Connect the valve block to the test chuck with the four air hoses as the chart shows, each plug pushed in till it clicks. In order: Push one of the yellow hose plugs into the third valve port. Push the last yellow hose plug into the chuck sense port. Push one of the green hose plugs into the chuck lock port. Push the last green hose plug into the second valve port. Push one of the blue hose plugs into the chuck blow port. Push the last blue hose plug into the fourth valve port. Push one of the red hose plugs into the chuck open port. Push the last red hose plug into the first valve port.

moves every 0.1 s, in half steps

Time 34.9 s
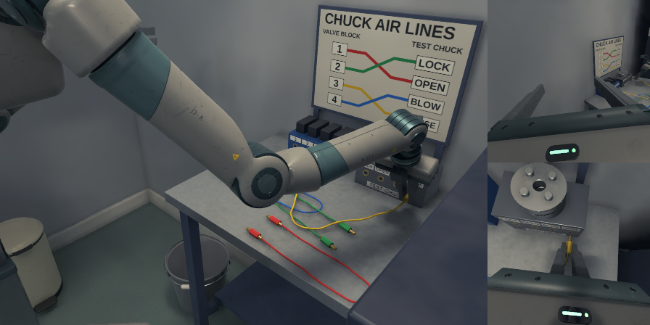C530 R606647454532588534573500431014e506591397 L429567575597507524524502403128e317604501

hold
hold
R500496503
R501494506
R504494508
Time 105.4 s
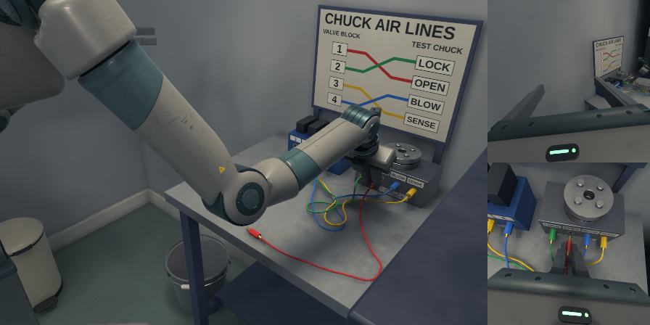C530 R589646470536585539573500432014e497598392 L429567575597507524524502403128e317604501

R503494503
R505494507
R505496507
R505498507
R503498505
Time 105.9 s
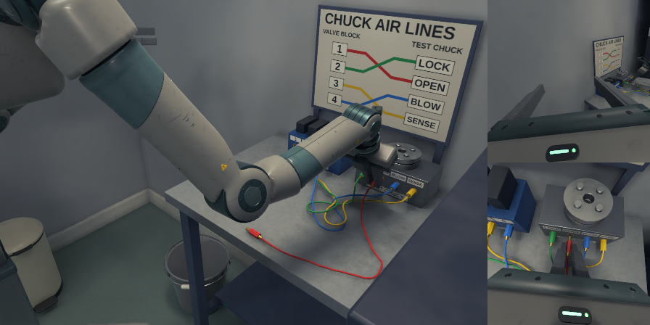C530 R590646471535585539573501432014e498598394 L429567575597507524524502403128e317604501

R505498507
R508496506
R509496508
R511494512
R514494514
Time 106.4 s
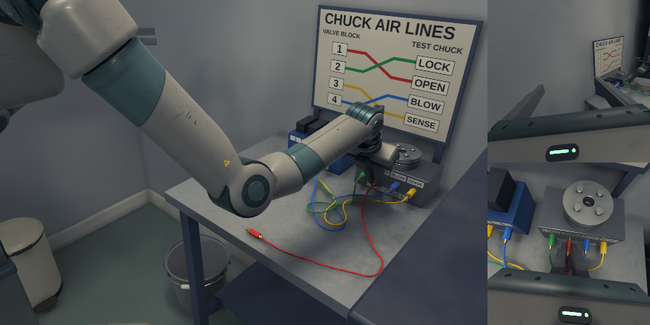C530 R591646473535585539573501432014e500596396 L429567575597507524524502403128e317604501

R516494515
R516496515
R517496517
R517496517
R512496510
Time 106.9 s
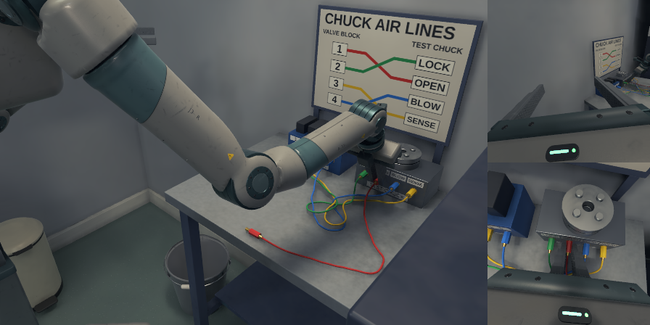C530 R593646475534586538573501432014e502594399 L429567575597507524524502403128e317604501

R504496501
R498494496
R497494495
R497494495
hold
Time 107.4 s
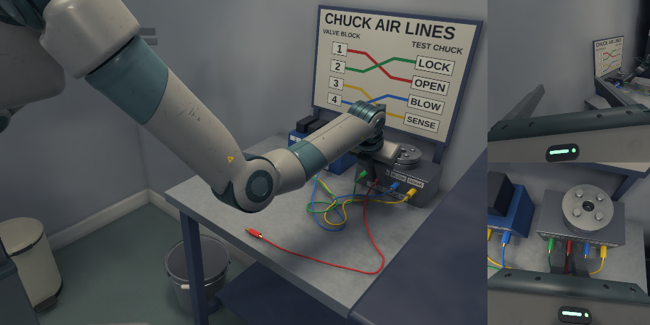C530 R593646475535585539573500432014e501595397 L430567575597507524524502403128e317604501

hold
hold
hold
R498494499
R500496500501500498516
hold
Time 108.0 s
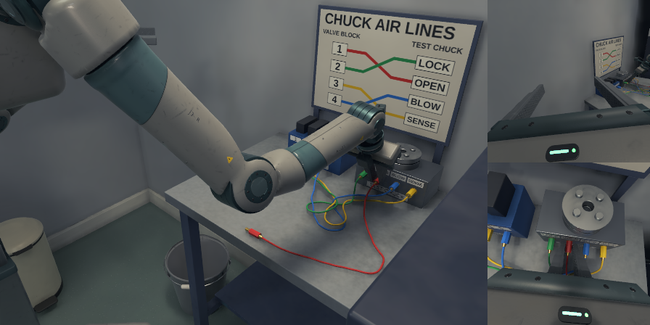C530 R593646475536585539573500432030e501595397 L429567575597507524524502403128e317604501

R500496500
hold
R498496499
R491480492
R480464484
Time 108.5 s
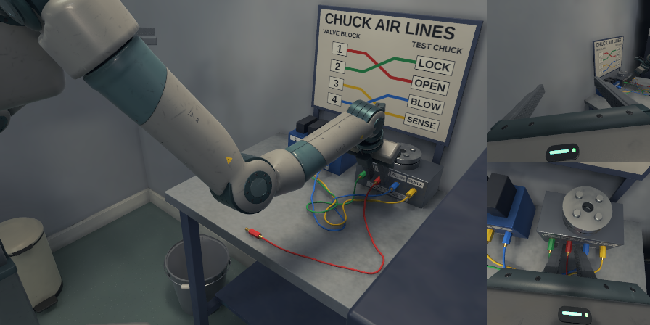C530 R593644474536585539573500432030e500596397 L430567575597507524524502403128e317604501

R452458474498490499500
R427466466497478497500e469526446
R410484465495466496500
R409498467494458495500
R410508471495452493500
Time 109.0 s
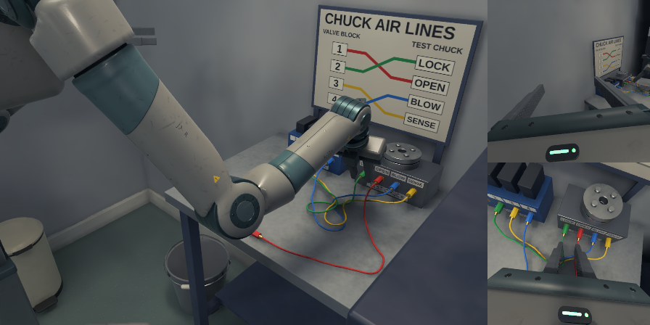C530 R578640468531585543585496447030e495600386 L429567575597507524524502403128e317604501

R412516475495450493500
R411518476495448493500
R409518475496448492500
R408516471496448492500
R409512466496448492500
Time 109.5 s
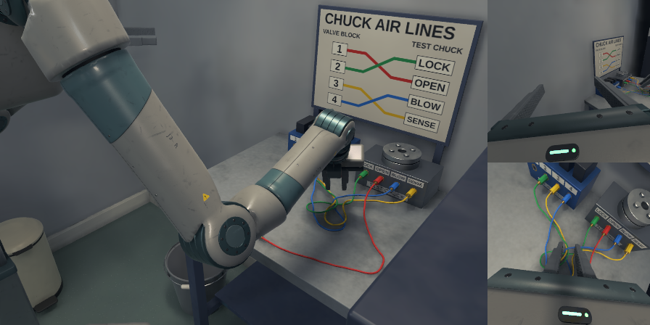C530 R560643463519585549597489481030e490602369 L429567575597507524524502403128e317604501

R408508461497448495500
R406504457500448497500e490488424
R406500454500448500500
R404494453500448503500
R405486448499450507500
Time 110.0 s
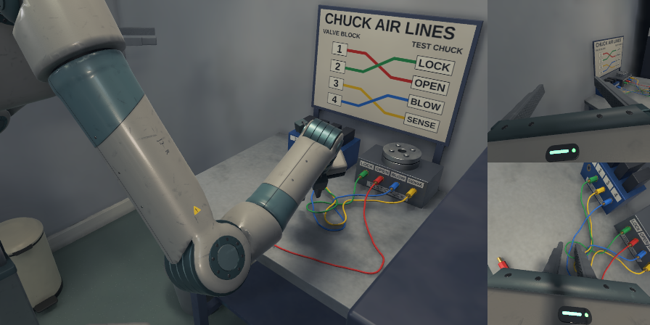C530 R540644454502585552598487517030e488599353 L429567575597507524524502403128e317604501

R406482444498450509500
R407478440497450513500e516464443
R407476437496448515500e518464450
R409478438494448513500
R409484438494450511500
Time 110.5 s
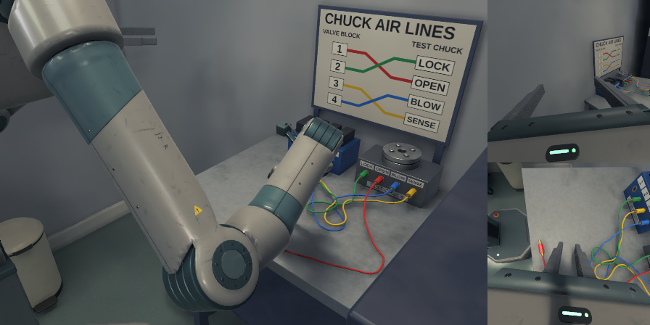C530 R522640442478586546586495550030e491592340 L429567575597507524524502403128e317604501

R411498438495454509500
R416510442496460507500
R434524454498472506500
R456532469497484503500
R474528484
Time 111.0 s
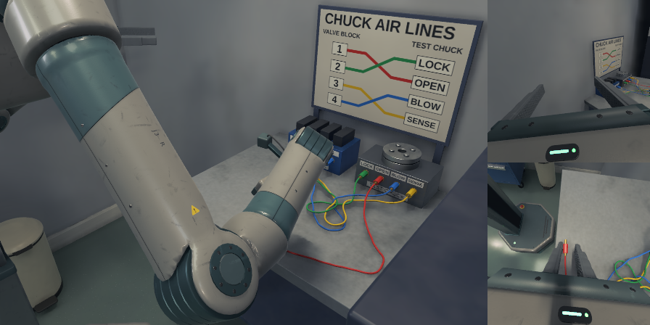C530 R508643432465586538573500568030e490588333 L429567575597507524524502403128e317604501

R486520491e487510500
hold
R495504496
hold
hold
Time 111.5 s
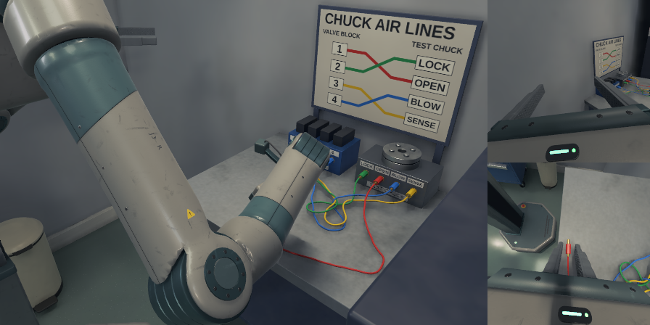C530 R507646432465586537573500569030e489589332 L429567575597507524524502403128e317604501

hold
R498514499500492500500
R497530500500486500500
R497542500500484500500
R497544500500486500500
R500538500500490500500
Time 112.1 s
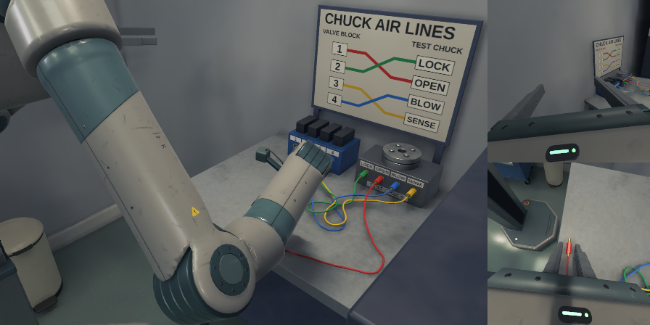C530 R506651432462586534567500574030e490590335 L430567575597507524524502403128e317604501

R500528500
R500516500
R497508500
hold
hold
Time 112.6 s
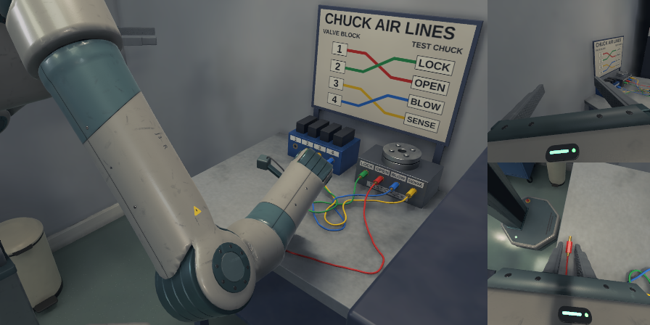C530 R507655432461586533565500576030e490591336 L429567575597507524524502403128e317604501

hold
R498498499500500500470
hold
hold
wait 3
R499478502
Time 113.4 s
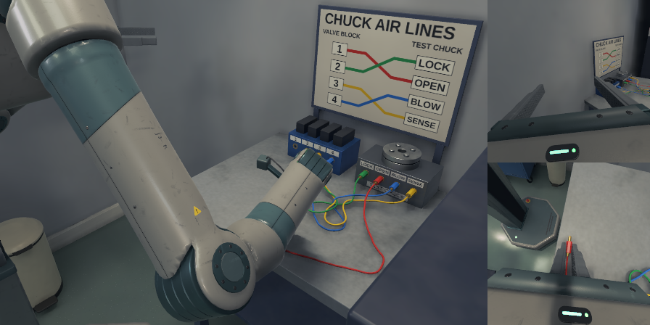C530 R506655432461586533565500576014e490591336 L429567575597507524524502403128e317604501

R501458506500504500500
R501432511500512500500e505492494
R503420518500522500500
R508418535500534500500
R511428553500542500500
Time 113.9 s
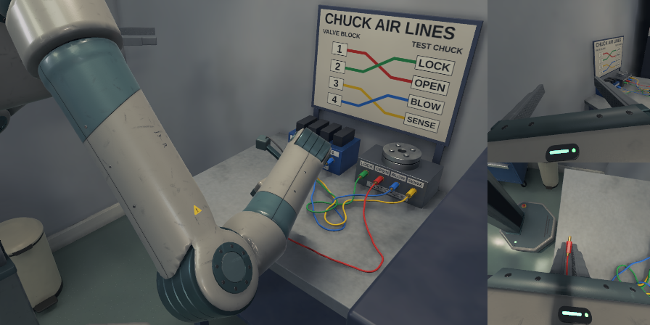C530 R507643435465586537573500568014e490590335 L429567575597507524524502403128e317604501

R516450572502546501500
R518470585502548501500
R523484591500550500500e479546570
R524492594501550498500e474550579
R524494594501550498500
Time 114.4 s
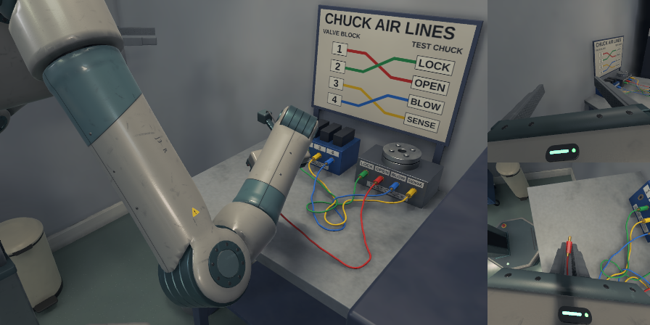C530 R512637452479586547592501540014e488597346 L430567575597507524524502403128e317604501

R522496593501550498500
R524498594501550498500
R522498596501550498500
R522500596500550500500
R524500594500550500500e461534610
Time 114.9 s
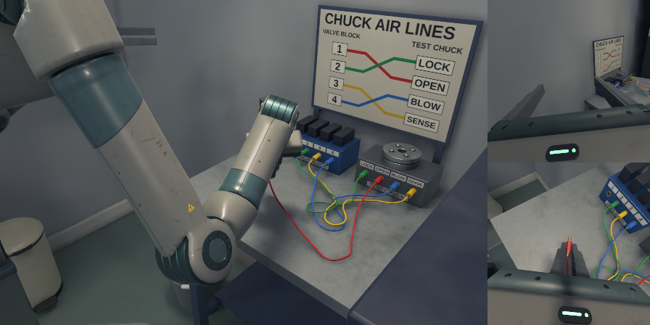C530 R517637472497586551600501505014e482605365 L429567575597507524524502403128e317604501

R524498594500550500500
R522496596500550497500
R521496595500550497500
R521496595500550497500
R522498593500550500500
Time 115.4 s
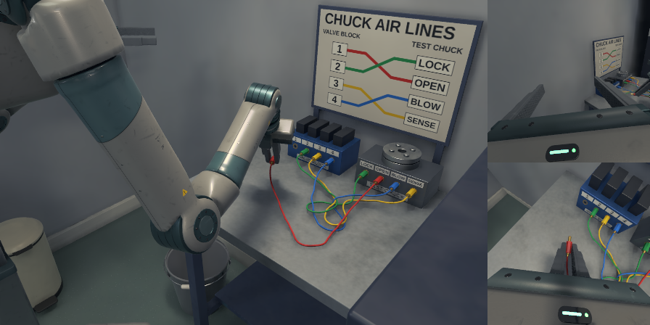C530 R522637492515586549595501470014e474610388 L429567575597507524524502403128e317604501

R525498593500550500500
R527502590501548498500
R529508588500548497500
R532526578500542497500
R535542570501536498500
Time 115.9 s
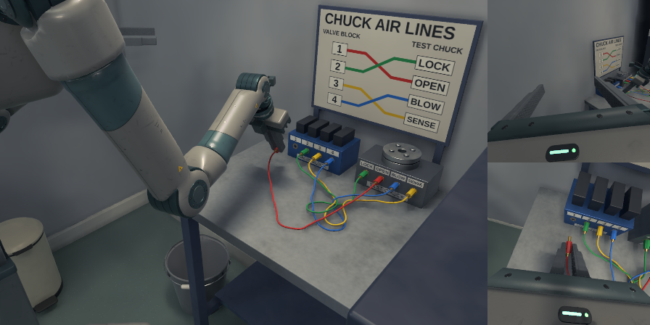C530 R528639511531586541580500440014e468608412 L429567575597507524524502403128e317604501

R538546554500524500500
R537538543
R530524530
R522512518
R511504509
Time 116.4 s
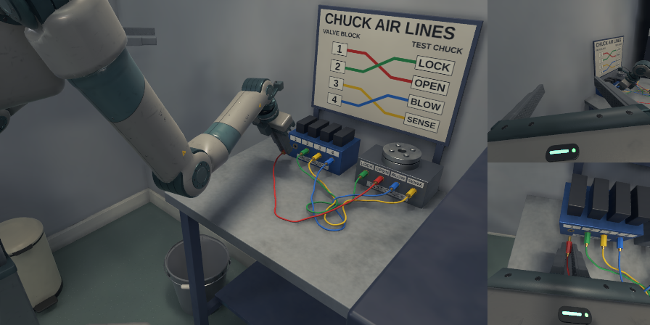C530 R534646520535586537573500432014e469604422 L429567575597507524524502403128e317604501

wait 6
R501498496
hold
hold
hold
R503498500
R505498504
